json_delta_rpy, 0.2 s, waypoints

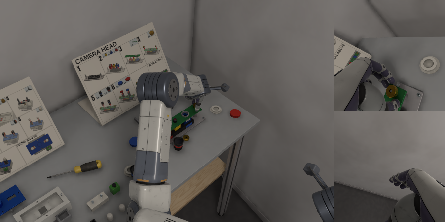R 519 42 274, 0 0 -100, 100 0 0, 96, tips 15 -12 123, 21 106 124, 4 106 125, -13 107 122, -28 104 102. L 410 738 79, 0 0 -100, -24 -97 0, 30, tips 14 -24 124, 23 -69 125, 6 -69 125, -10 -40 66, -21 -40 59. Base. Camera -17 -206 1097, 21 67 -72, 95 -30 0

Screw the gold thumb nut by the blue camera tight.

{"right": {"position": {"x": -0.2, "y": 0.4, "z": 0.0}}, "left": {"position": {"x": -0.3, "y": 1.2, "z": -0.2}, "rotation": {"roll": -0.1, "pitch": 0.0, "yaw": 27.2}, "thumb": {"thumb_x": 0.0, "thumb_y": -0.1, "thumb_z": 0.0}, "index": {"index_x": 0.2, "index_y": -0.4, "index_z": -0.2}, "middle": {"middle_x": 0.0, "middle_y": -0.1, "middle_z": 0.0}, "ring": {"ring_x": 0.0, "ring_y": 0.0, "ring_z": -0.8}, "little": {"little_x": 0.6, "little_y": 0.0, "little_z": 0.3}}, "base": {"forward": -0.1, "left": -0.1, "turn_left": 0.0}}
